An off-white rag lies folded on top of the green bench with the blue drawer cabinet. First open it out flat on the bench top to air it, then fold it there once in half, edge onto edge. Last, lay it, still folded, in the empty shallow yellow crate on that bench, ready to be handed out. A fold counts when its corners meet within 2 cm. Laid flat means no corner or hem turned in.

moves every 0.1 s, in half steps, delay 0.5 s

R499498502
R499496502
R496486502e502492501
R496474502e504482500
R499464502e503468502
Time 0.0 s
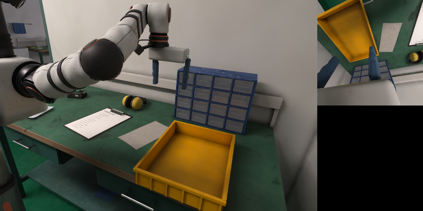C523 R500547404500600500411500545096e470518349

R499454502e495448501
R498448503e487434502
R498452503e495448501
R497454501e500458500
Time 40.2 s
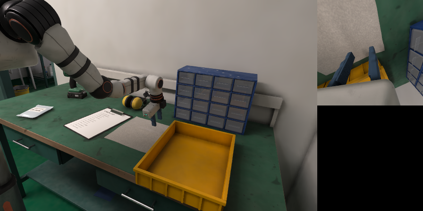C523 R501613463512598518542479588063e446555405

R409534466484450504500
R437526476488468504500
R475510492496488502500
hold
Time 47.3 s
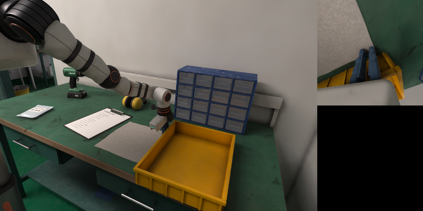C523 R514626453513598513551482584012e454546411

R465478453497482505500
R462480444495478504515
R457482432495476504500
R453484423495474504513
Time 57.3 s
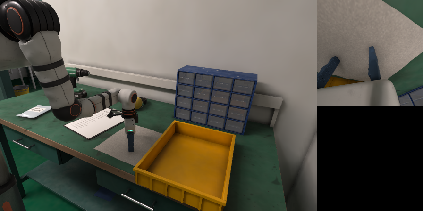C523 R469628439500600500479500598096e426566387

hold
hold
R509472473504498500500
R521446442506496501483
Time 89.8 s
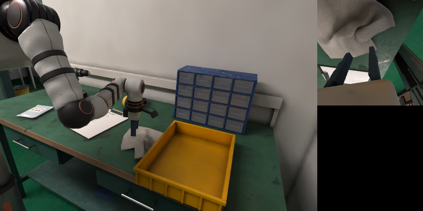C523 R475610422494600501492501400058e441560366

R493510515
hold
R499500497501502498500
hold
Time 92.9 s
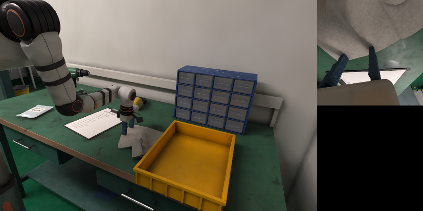C523 R460628449491600503465500406067e422564396

hold
hold
hold
R502468489496518500500
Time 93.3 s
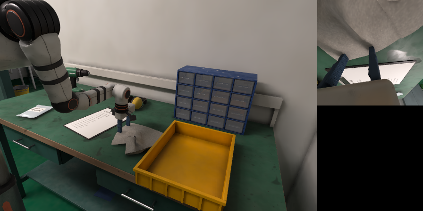C523 R453628455491600504458500409067e418564399

R506438478494538499500
R510440468495556501500
R512454461493570500497
R516466458493576500497
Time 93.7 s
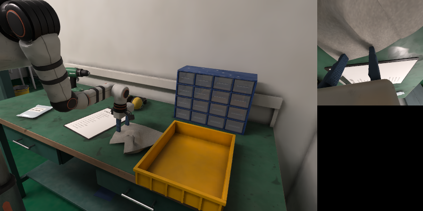C523 R453628455491599504457500410067e418564400

R518472459492576502500
R516478458493576503500
R516482458495576501500
R516486458495576501500
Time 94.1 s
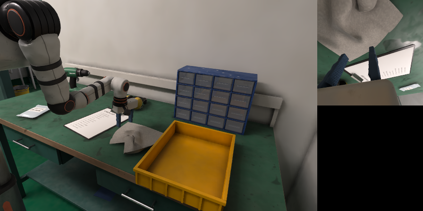C523 R455616449493600504425497434067e417565394

R516488458495576501496
R518492459495576501500
R518494459495576501500
R515496460496576500500
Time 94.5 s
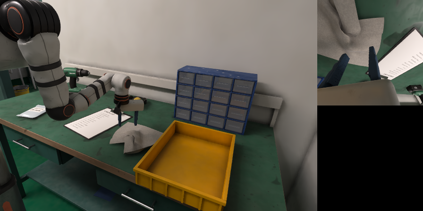C523 R459611440494600504401494487064e421566385

R515498460496576500496
R516500463497576501500
R516502463497576501500
R515504464497576501500
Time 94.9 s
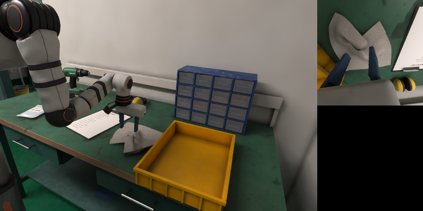C523 R464609431495600504411494544060e427565374

R515506467497576501500
R514510469497576501500
R513514471497576501497
R509520477500576500497
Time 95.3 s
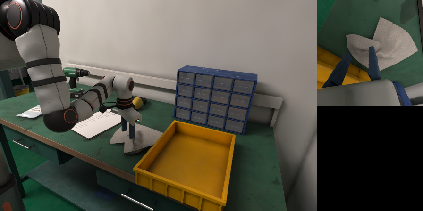C523 R467609422498600504451495587056e434561362

R506524483500570500497
R503516490498542499500
R499506497498514499500
hold
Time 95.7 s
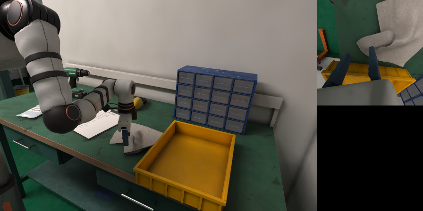C523 R471611415500600503507497600056e441555352

hold
hold
hold
R499524502
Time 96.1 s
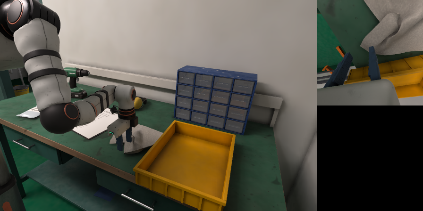C523 R472615412501600503541497591053e440554350

R499550502499498502500
R498550503
R499540502
R499530502
R499520502
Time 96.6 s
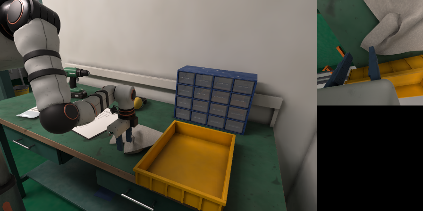C523 R472617412501600503540497592053e438555351

R497510501
hold
hold
hold
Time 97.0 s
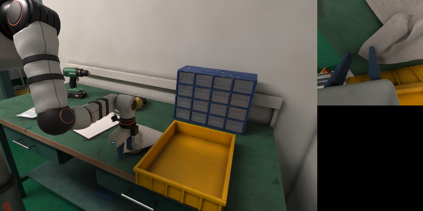C523 R472627412500600502539498592053e434559356

R499502502
hold
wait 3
R500502500500500500485
hold
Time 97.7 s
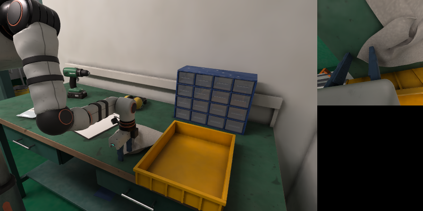C523 R472628412501600502540498592053e433560357

hold
R499502502
R499502502500500500481
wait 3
R499502502498500499481
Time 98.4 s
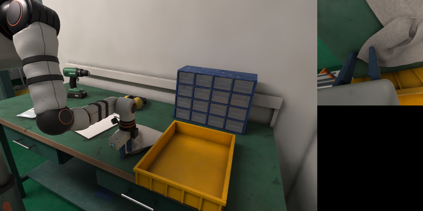C523 R472628412501600502539498592038e433560357

hold
hold
hold
hold
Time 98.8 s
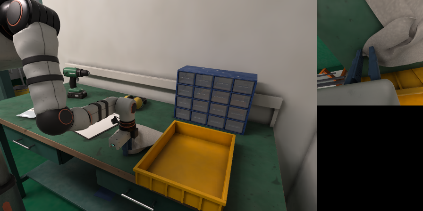C523 R472628412501600503539497592019e433560357

hold
R504478500500496500500
R511454497500490500500
R516444496499482502500
R521442496499476502500
R527444498497472501500
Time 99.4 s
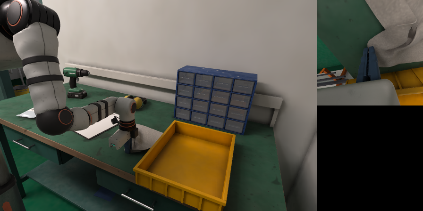C523 R472628412501600502539498592002e433560357

R533448499497470501500
R543454503497472501500
R549462504496474502500
R556470508497482501500
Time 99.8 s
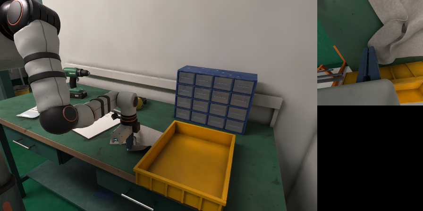C523 R475618411501600502530498595002e443553351

R556478513498488499500
R533488508
hold
hold
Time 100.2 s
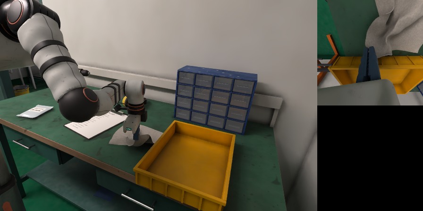C523 R483607411500600500509500600002e459540349

R497500501
hold
hold
hold
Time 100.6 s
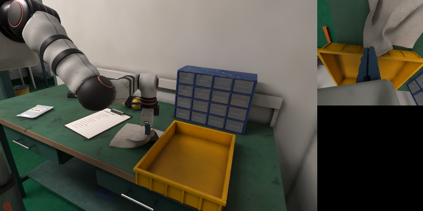C523 R493604413500600499502501600002e463538352

hold
hold
hold
hold
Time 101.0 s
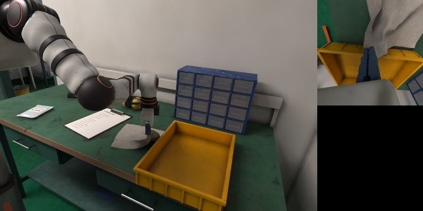C523 R493604413500600499502501600002e463539353

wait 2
R491516480496498500500
R485532458491496499500
R482540452492496498500
R483544455497496498500
R484548460503494499500
R486548466506496501500
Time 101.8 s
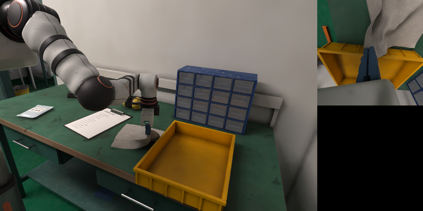C523 R493604412500600499502501600002e462539352

R488546469506498501500
R490538478506498501500
R493522489
hold
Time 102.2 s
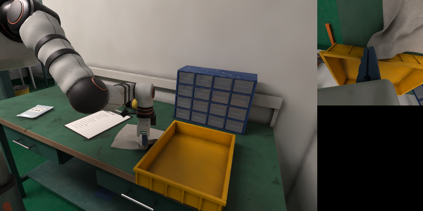C523 R489614402501600495498505600002e459538346

hold
hold
hold
hold
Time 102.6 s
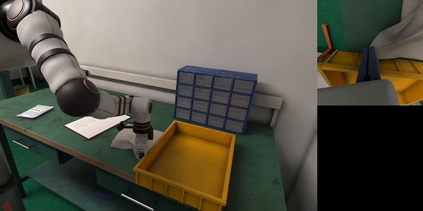C523 R487623396500600500496500600002e455539343

hold
hold
R497500501500500500516
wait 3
R499498502
R494474506492494498500
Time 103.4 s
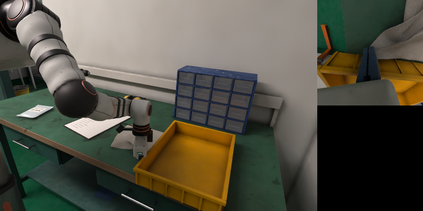C523 R487623396500600500497500600005e455539343

R486442512483484494500
R477436519483464494500
R475452522490440501500
R475470522496426507500
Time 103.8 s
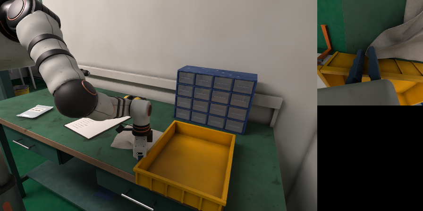C523 R487623396500600500496500600018e455539343

R473480521499422509503
R472486523504422509500
R474490524506424509506
R475494522506424506500
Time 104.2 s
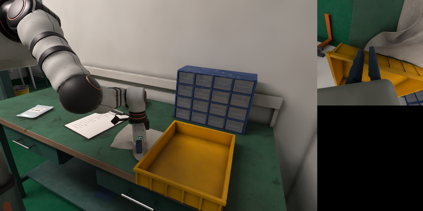C523 R483612399504599490470510595018e458536343

R473496521506422506505
R475498522504422505500
R477500523503424502505
R475502522503424502500
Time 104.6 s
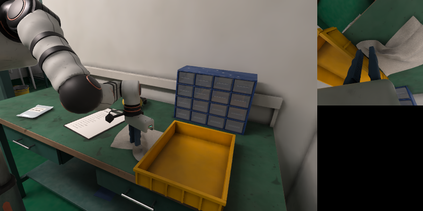C523 R478608404502600494421505561024e458536343

R476502520502422501506
R476504520502422501500
R476506520502424501505
R476506520500424500500
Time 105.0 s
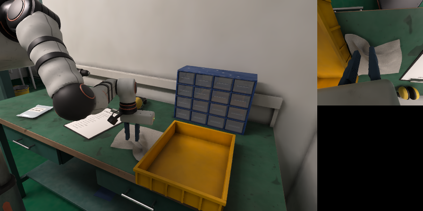C523 R472608408501600498400501506034e451544345

R479508520500422500504
R479510520500422500500
R477510519500424500503
R478510517500424500500
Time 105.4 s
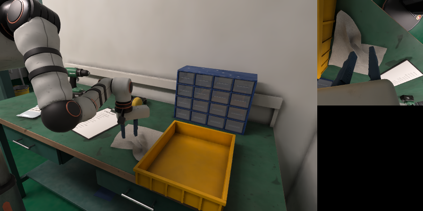C523 R467608412500600500414500449045e439554350

R481512516500422500500
R482514517500422500500
R483516516499422502500
R486516512499424502500
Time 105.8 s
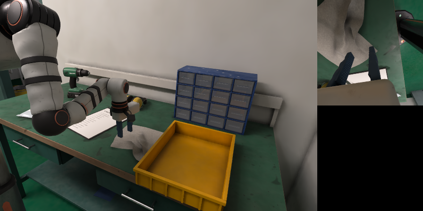C523 R463610416500600500457500410052e427562358

R488520509500424500500
R491514506500448500500
R496506502500478500500
hold
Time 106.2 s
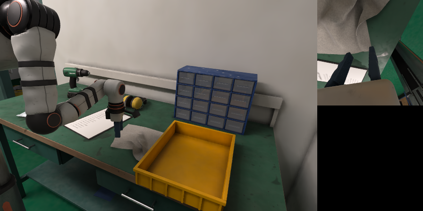C523 R459613419500600500516500401052e419564365

hold
R500520504500498500500
R498542508500494500500
R498542508500494500500
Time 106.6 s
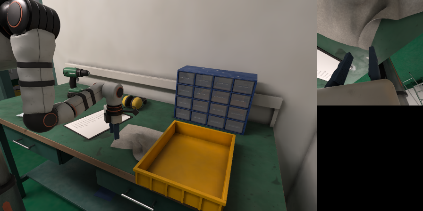C523 R457616420501600499553499415052e416565367

R499534506
R499526502
R497518501502500501500
R497510501
